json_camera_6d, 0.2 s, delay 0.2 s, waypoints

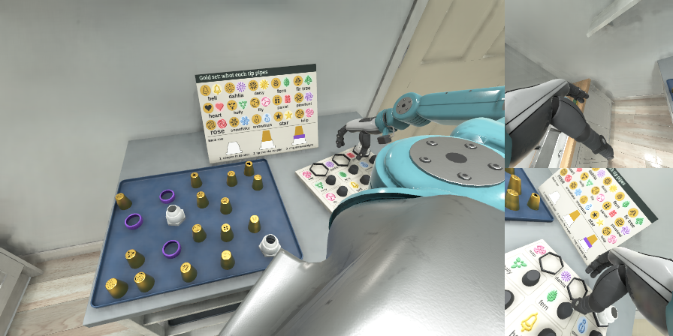R 314 -59 732, 1 69 72, -56 -60 58, 58, tips 15 10 125, 21 84 126, 4 83 126. L -506 -36 4, 0 70 72, 79 44 -43, 96, tips 15 12 123, 21 -106 124, 4 -106 125. Base. Head -52 46. Camera 1405, 0 -69 -72
{"right": {"position": [0.314, -0.059, 0.732], "rotation": [-0.829, 0.409, -0.380, -0.559, -0.597, 0.576], "gripper": 0.058, "thumb": [0.015, 0.010, 0.125], "index": [0.021, 0.084, 0.126], "middle": [0.004, 0.083, 0.126]}, "left": {"position": [-0.506, -0.036, 0.004], "rotation": [0.616, -0.566, 0.547, 0.788, 0.441, -0.431], "gripper": 0.096, "thumb": [0.015, 0.012, 0.123], "index": [0.021, -0.106, 0.124], "middle": [0.004, -0.106, 0.125]}, "base": [0.000, 0.000, 0.000], "head": [-0.907, 0.803]}

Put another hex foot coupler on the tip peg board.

{"right": {"position": [0.254, -0.023, 0.697], "rotation": [-0.634, 0.559, -0.534, -0.773, -0.455, 0.442], "gripper": 0.058, "thumb": [0.015, 0.010, 0.124], "index": [0.021, 0.084, 0.126], "middle": [0.004, 0.085, 0.125]}, "left": {"position": [-0.506, -0.036, 0.004], "rotation": [0.616, -0.567, 0.547, 0.788, 0.442, -0.428], "gripper": 0.096, "thumb": [0.015, 0.012, 0.123], "index": [0.021, -0.106, 0.124], "middle": [0.004, -0.106, 0.125]}, "base": [0.000, 0.000, 0.001], "head": [-0.907, 0.803]}
